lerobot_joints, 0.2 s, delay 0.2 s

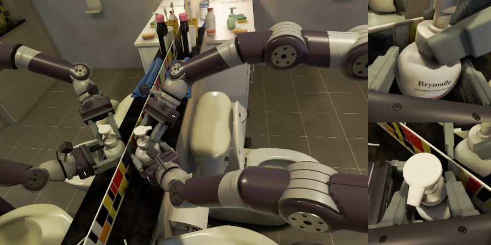R joints 6 80 -7 43 63 50 84, 743 -109 107, 48 64 -60, 80 -60 0, 43. L joints -15 87 10 31 124 37 42, 744 -105 59, 68 -70 -23, -72 -70 -1, 82. Torso joints 840. Camera 484 321 616, 21 -69 -69, -98 -17 -13
{"right_j1.pos": 6.2, "right_j2.pos": 80.1, "right_j3.pos": -6.9, "right_j4.pos": 43.3, "right_j5.pos": 63.0, "right_j6.pos": 50.4, "right_j7.pos": 83.6, "right_grip.pos": 46, "left_j1.pos": -14.7, "left_j2.pos": 86.7, "left_j3.pos": 9.7, "left_j4.pos": 31.5, "left_j5.pos": 123.9, "left_j6.pos": 37.1, "left_j7.pos": 41.8, "left_grip.pos": 88, "t1.pos": 840.2}

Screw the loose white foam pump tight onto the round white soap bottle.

{"right_j1.pos": 3.5, "right_j2.pos": 69.0, "right_j3.pos": -0.1, "right_j4.pos": 58.0, "right_j5.pos": 76.9, "right_j6.pos": 34.8, "right_j7.pos": 76.0, "right_grip.pos": 38, "left_j1.pos": -14.6, "left_j2.pos": 87.2, "left_j3.pos": 9.4, "left_j4.pos": 31.3, "left_j5.pos": 123.5, "left_j6.pos": 36.9, "left_j7.pos": 42.2, "left_grip.pos": 57, "t1.pos": 840.0}
